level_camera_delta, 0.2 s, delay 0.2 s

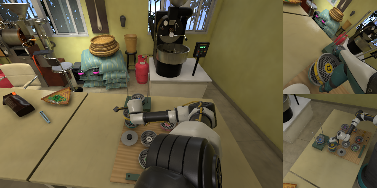R -71 628 561, -2 100 6, -21 -6 98, 96, tips 15 -12 122, 21 114 119, 4 110 125, -13 105 121, -28 104 102. Base. Head -62 38. Camera 748, 0 63 78, 100 0 0

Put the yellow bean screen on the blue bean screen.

R522481597501533499498t498510502i500492503m500490502r501497501l500500500 B500500500 E501500
